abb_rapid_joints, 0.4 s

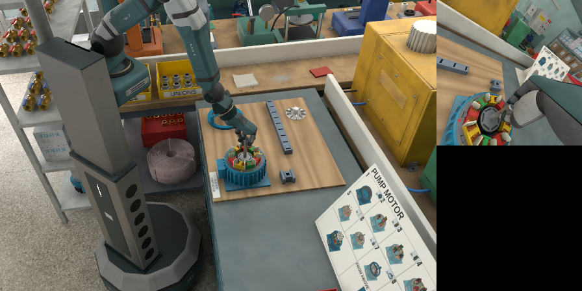R joints 78 44 121 -21 3, 182 -485 169, 2 2 -100, 17 -98 -2, 0, tips 16 36 124, 16 56 126, 7 45 62. Torso joints 859. Base. Camera -682 -1039 1113, 58 45 -68, 59 -81 -4
MoveAbsJ [77.8,43.7,121.3,-20.9,2.7], vmax, fine, tool0;
g_MoveTo 0.0;
Set_thumb [15.9,35.5,124.2];
Set_index [16.0,55.9,125.7];
Set_middle [6.5,45.1,62.3];
Set_torso [858.8];
Set_base [0.0,0.0,0.0];

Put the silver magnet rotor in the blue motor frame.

MoveAbsJ [77.9,44.8,121.1,-21.9,2.7], vmax, fine, tool0;
g_MoveTo 0.5;
Set_thumb [19.8,59.7,114.1];
Set_index [21.0,32.0,114.7];
Set_middle [6.5,45.1,62.1];
